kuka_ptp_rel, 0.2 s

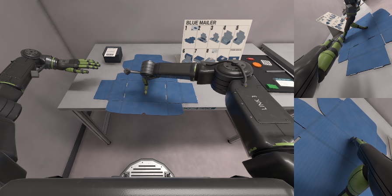R joints 87 11 -103 77 -126 67 -99, 586 5 813, -3 0 -100, 100 -5 -3, 96, tips 15 -37 106, 27 143 97, 9 155 100, -17 145 97, -39 124 84. L joints 70 48 -58 41 129 -87 -88, 570 350 895, 10 -38 -92, -23 89 -39, 29, tips 55 -104 74, 26 -143 97, 5 -153 102, -18 -145 97, -40 -123 85. Torso joints 347. Base. Head 0 52. Camera 99 2 1309, 61 0 -79, 0 -100 0

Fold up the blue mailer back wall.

R: PTP_REL {A1 0.22, A2 1.36, A3 -0.33, A4 3.98, A5 -0.78, A6 0.92, A7 1.77}
R: SET_middle({middle_x -5.1, middle_y -1.7, middle_z 2.9})
L: GRIP(29.5)
